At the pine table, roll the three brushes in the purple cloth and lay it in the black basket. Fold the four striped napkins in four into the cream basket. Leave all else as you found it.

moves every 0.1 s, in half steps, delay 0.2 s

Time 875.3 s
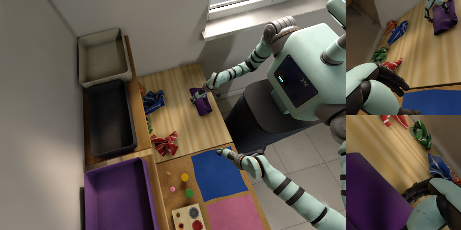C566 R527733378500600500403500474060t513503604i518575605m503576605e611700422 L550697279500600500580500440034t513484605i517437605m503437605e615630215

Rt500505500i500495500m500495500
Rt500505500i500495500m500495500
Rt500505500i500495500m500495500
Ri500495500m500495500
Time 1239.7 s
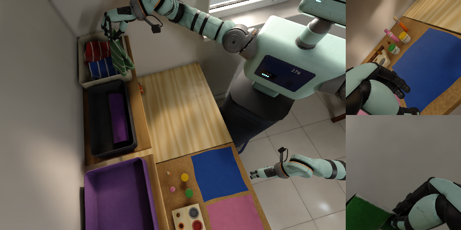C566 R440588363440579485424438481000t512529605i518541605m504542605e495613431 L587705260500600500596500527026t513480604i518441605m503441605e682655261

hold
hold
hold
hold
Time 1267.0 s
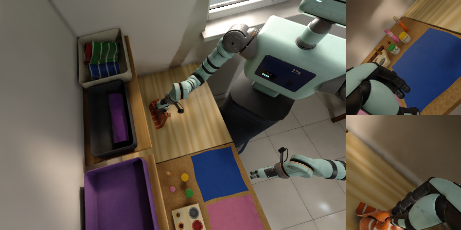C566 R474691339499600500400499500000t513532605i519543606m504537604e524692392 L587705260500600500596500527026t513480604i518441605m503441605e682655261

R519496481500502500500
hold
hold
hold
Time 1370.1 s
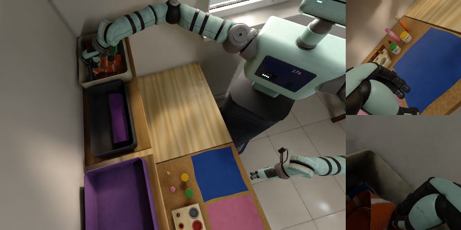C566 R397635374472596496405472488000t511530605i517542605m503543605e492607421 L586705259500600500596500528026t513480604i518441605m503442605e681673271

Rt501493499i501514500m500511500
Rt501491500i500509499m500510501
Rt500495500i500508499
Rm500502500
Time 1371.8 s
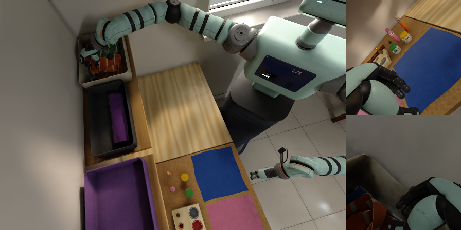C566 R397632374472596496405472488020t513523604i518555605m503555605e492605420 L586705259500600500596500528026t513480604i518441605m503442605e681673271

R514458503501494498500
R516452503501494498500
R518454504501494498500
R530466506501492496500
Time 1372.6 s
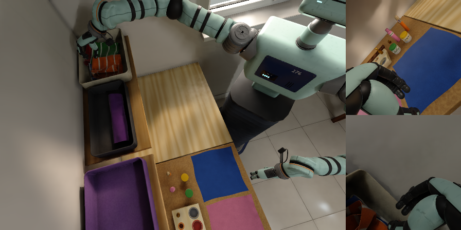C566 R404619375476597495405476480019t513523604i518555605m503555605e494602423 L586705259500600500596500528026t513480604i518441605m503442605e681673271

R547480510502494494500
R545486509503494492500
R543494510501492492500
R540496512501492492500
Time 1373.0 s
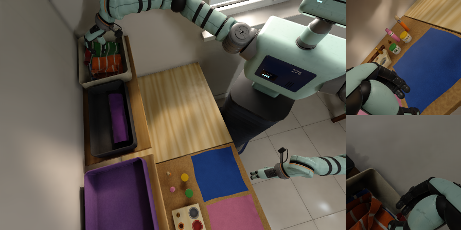C566 R414615378480598495405479475019t513523604i518555605m503555605e499599430 L586705259500600500596500528026t513480604i518441605m503442605e681673271

R539496511503494492500
R525496508
R509498503
hold
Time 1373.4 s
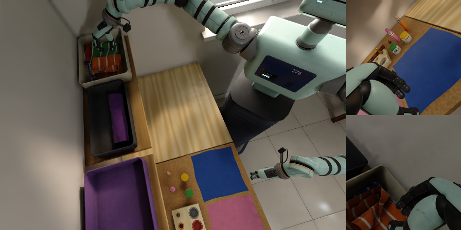C566 R422615380486599495406485469019t513523604i518555605m503555605e503597435 L586705259500600500596500528026t513480604i518441605m503442605e681673271

hold
R494506506501502498500
R486516510501504496500
R482520511501504496500
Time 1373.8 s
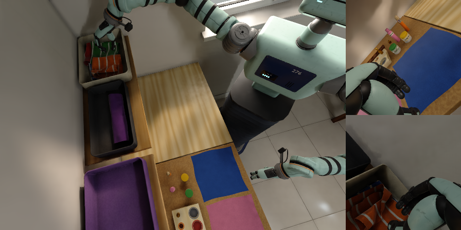C566 R423615380486599496406486469019t513523604i518555605m503555605e503597436 L586705259500600500596500528026t513480604i518441605m503442605e681673271

R482522511501504496500
R483522511501504496500
R483522511501504496500
R489524509501504496500
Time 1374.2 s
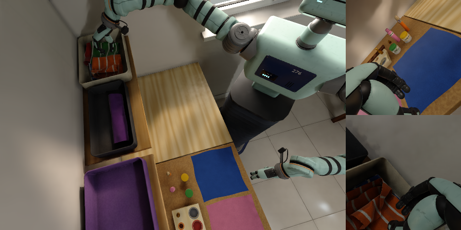C566 R419620382490599497405489472019t513523604i518555605m503555605e501598434 L586705259500600500596500528026t513480604i518441605m503442605e681673271

R492524506501506496500
R494524506501506496500
R494522504501504496500
R497512501
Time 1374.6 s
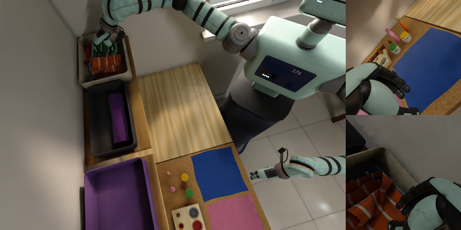C566 R416626384493600498403493475019t513523604i518555605m503555605e500599432 L586705259500600500596500528026t513480604i518441605m503442605e681673271

R502500501
hold
hold
hold
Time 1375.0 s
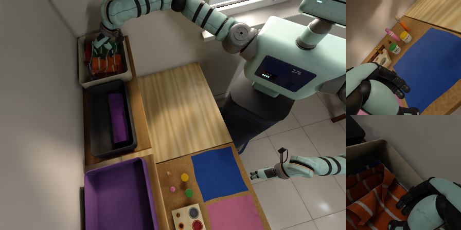C566 R414630385495600499403495477019t513523604i518555605m503555605e499600431 L586705259500600500596500528026t513480604i518441605m503442605e681673271

hold
R502506501
R502514501501500498500
R502516501
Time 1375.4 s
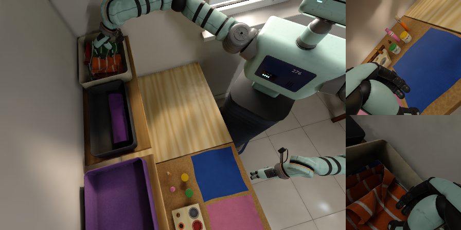C566 R414630385495600499403495477019t513523604i518555605m503555605e499600431 L586705259500600500596500528026t513480604i518441605m503442605e681673271

R503516499
R503512497
R504506493
R506504494
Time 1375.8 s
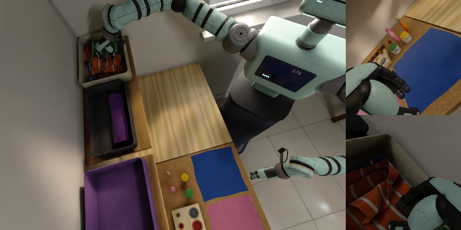C566 R414634385496600499403496477019t513523604i518555605m503555605e499601431 L586705259500600500596500528026t513480604i518441605m503442605e681673271

R506502494
R504500493
R505498491
R505498491
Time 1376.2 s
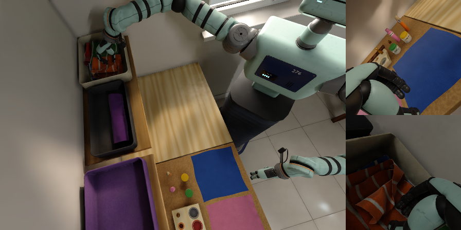C566 R414636383496600499403496477019t513523604i518555605m503555605e499601431 L586705259500600500596500528026t513480604i518441605m503442605e681673271

R505496491
R505496491
R505498491
R505498491
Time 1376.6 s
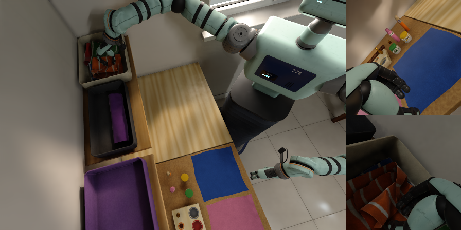C566 R415636381496600499403496477019t513523604i518555605m503555605e498601430 L586705259500600500596500528026t513480604i518441605m503442605e681673271

R505496491
R507496492
R507496492
R505496491
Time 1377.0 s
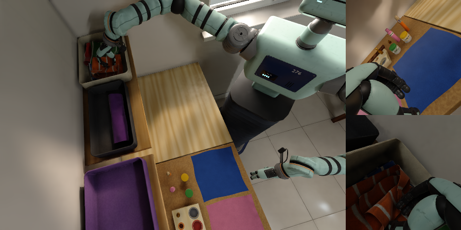C566 R415637379496600499403496477019t513523604i518555605m503555605e498601429 L586705259500600500596500528026t513480604i518441605m503442605e681673271

R506496489
R505496491
R505496491
R505496491
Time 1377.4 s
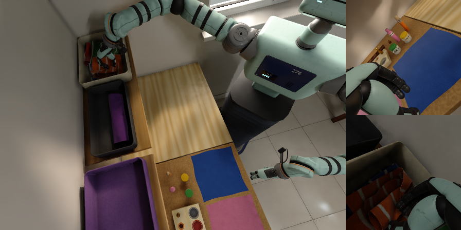C566 R416637377496600499403496477019t513523604i518555605m503555605e497602429 L586705259500600500596500528026t513480604i518441605m503442605e681673271

R507496492
hold
hold
hold
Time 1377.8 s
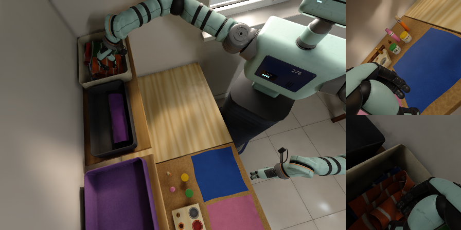C566 R416637375496600499403496477019t513523604i518555605m503555605e497602428 L586705259500600500596500528026t513480604i518441605m503442605e681673271

R504496495
R507496492
R508496490
R508496490
R508496490
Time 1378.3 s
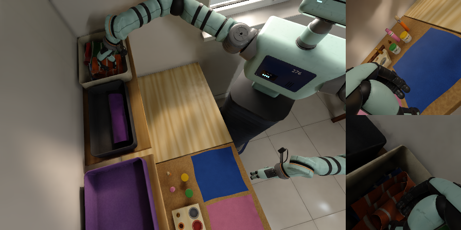C566 R417637374496600499403496477019t513523604i518555605m503555605e496602428 L586705259500600500596500528026t513480604i518441605m503442605e681673271

R507494492
R507494492
R508496490
R508498490
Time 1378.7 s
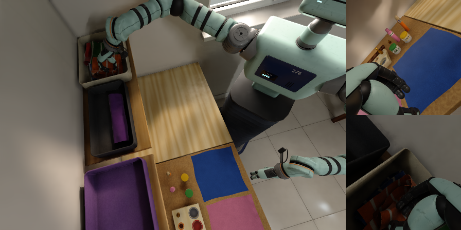C566 R418637371496600499403496477019t513523604i518555605m503555605e496602427 L586705259500600500596500528026t513480604i518441605m503442605e681673271

R507496492
R506496496
hold
hold
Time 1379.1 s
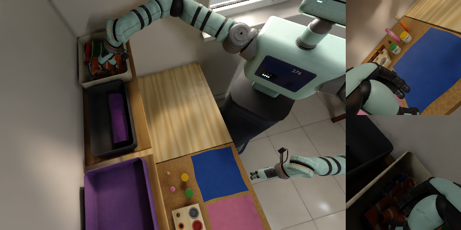C566 R419637369496600499403496477019t513523604i518555605m503555605e496602426 L586705259500600500596500528026t513480604i518441605m503442605e681673271

hold
R502496501
R503496499
R504498493
R507498492
R508498490
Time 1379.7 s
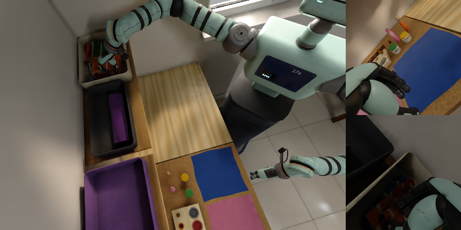C566 R419637369496600499403496477019t513523604i518555605m503555605e495602426 L586705259500600500596500528026t513480604i518441605m503442605e681673271

R506498489
R506498489
R507498492
R506496494
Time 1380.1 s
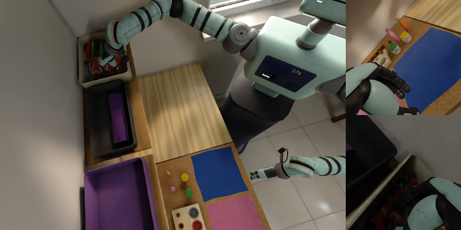C566 R419637366496600499403496477019t513523604i518555605m503555605e495603425 L586705259500600500596500528026t513480604i518441605m503442605e681673271

R506496494
R507496492
R505498491
R505498491
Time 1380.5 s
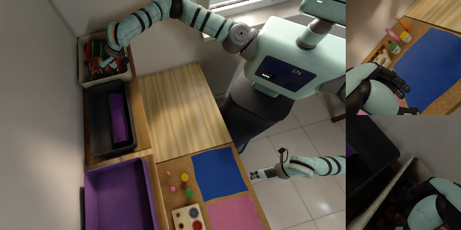C566 R420637365496600499403496477019t513523604i518555605m503555605e494603424 L586705259500600500596500528026t513480604i518441605m503442605e681673271

R506496494
R505496497
hold
hold
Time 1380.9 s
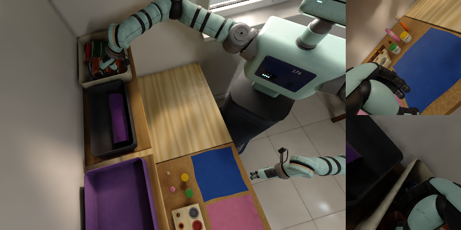C566 R420638363496600499403496477019t513523604i518555605m503555605e494603423 L586705259500600500596500528026t513480604i518441605m503442605e681673271

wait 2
R502490501
R503482499
R504480499
R504480499500500500500
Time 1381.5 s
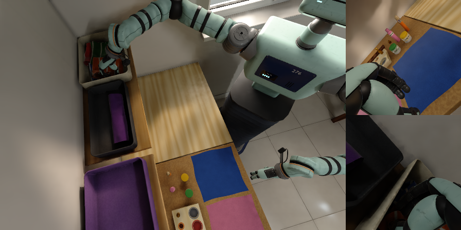C566 R420637363496600499403496477019t513523604i518555605m503555605e494603423 L586705259500600500596500528026t513480604i518441605m503442605e681673271

R504480501
R503480503
R501478509
R499474515
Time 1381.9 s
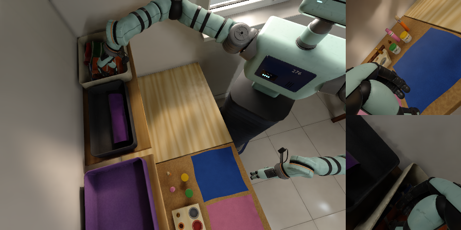C566 R421634362496600499403496477019t513523604i518555605m503555605e494603423 L586705259500600500596500528026t513480604i518441605m503442605e681673271

R500472519
R499474521
R497482527
R494488532
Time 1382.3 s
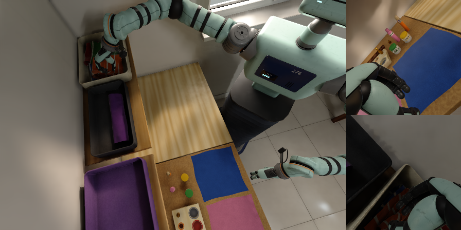C566 R420629365496600499403496477019t513523604i518555605m503555605e494602423 L586705259500600500596500528026t513480604i518441605m503442605e681673271

R493492533
R495492534
R495492534
R495490532
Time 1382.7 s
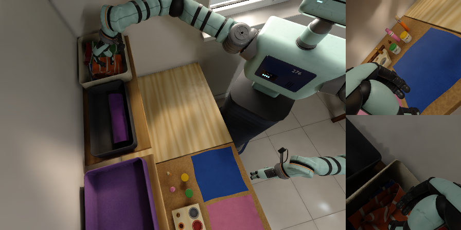C566 R418627372496600499403496477019t513523604i518555605m503555605e495601425 L586705259500600500596500528026t513480604i518441605m503442605e681673271

R500492519
R503496505
hold
hold
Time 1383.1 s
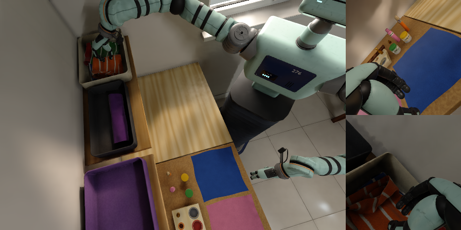C566 R417626378496600499403496477019t513523604i518555605m503555605e497601428 L586705259500600500596500528026t513480604i518441605m503442605e681673271

Ri500501500
Rt512504500i501510501m500505501
Rt533520493i502530499m500524504
Rt542536481i504553486m500551497
Rt532548468i504552478m501562484
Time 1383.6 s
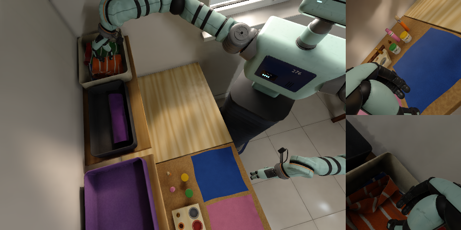C566 R417626378496600499403496477022t518525604i518560606m503558606e497601428 L586705259500600500596500528026t513480604i518441605m503442605e681673271

Rt505550462
Rt495533472i501516487
Rt490517486i500503497m500508493
Rt494503499i497494506m500499501
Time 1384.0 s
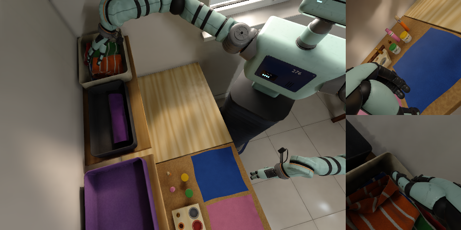C566 R417626378496600499403496477029t558576570i522615587m504620594e497601427 L586705259500600500596500528026t513480604i518441605m503442605e681673271

Rt496490507i492468521m499470514
Rt491478511i493440522m500428504
Rt482466508i495431513m501420475
Rt472461497i499453503m502443460
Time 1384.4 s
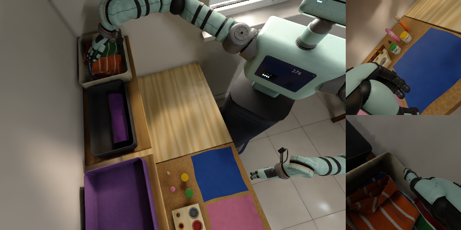C566 R417626378496600499403496477011t547581568i517602598m503608601e497601428 L586705259500600500596500528026t513480604i518441605m503442605e681673271

Rt479471495i500478497
Rt486484496i500495499m501496487
Rt495494498i500499500m500499494
R502496501500502500500t497497498i500496499
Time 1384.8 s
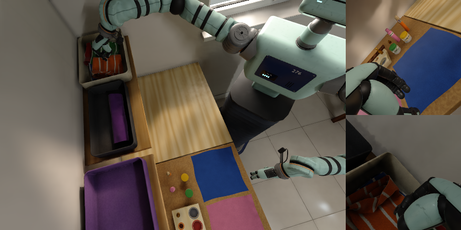C566 R417626378496600499403496477000t523542569i514545606m505537567e497601428 L586705259500600500596500528026t513480604i518441605m503442605e681673271

R496500499501512498500
R489504496499522497500t498498499
R485506493499526497500
R484508492501528498500
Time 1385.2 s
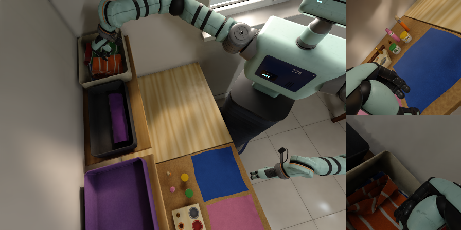C566 R415626377497600499402497483000t518538567i514542605m505537563e496601426 L587705259500600500596500528026t513480604i518441605m503442605e681673271

R483506494501528498500e483502463
R485506495501526498500
R491506495501522498500
R494508494501520496500
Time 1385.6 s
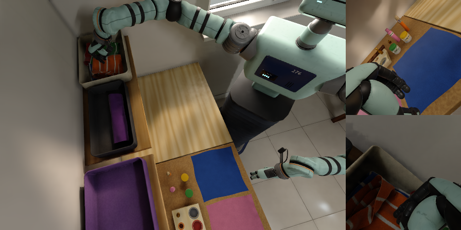C566 R411629376500600499400500504000t518537567i514541605m505537563e492603419 L586705259500600500596500528026t513480604i518441605m503442605e681673271

R494508492499518496500
R497510490499518497500
R497510490499518497500
R496508492501516496500
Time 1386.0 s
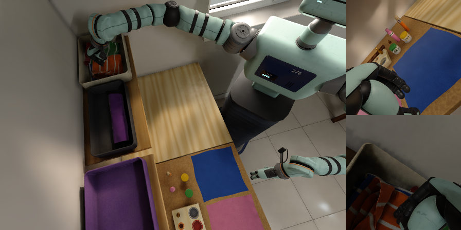C566 R409631374503600499402503519000t518537567i514541605m505537563e490604412 L586705259500600500596500528026t513480604i518441605m503442605e681673271

R500506494501510498500
R505506497
R506504500
R507502498
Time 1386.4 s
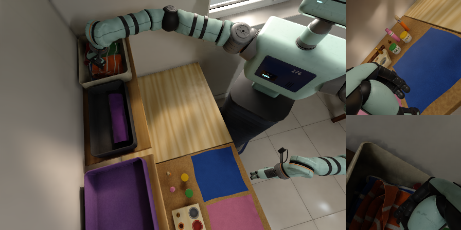C566 R408634372505600498404505528000t518537567i514541605m505537563e488605407 L586705259500600500596500528026t513480604i518441605m503442605e681673271

R508504496
R508504496
R508500496
R510498497
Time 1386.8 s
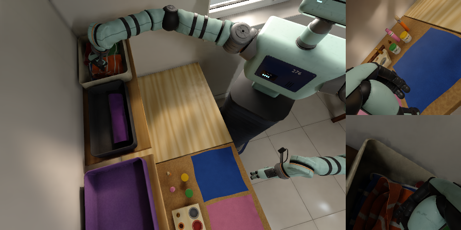C566 R409636371505600498404505528000t518537567i514541605m505537563e489605408 L586705259500600500596500528026t513480604i518441605m503442605e681673271

R511498498
R511498498
R510496497
R510496497
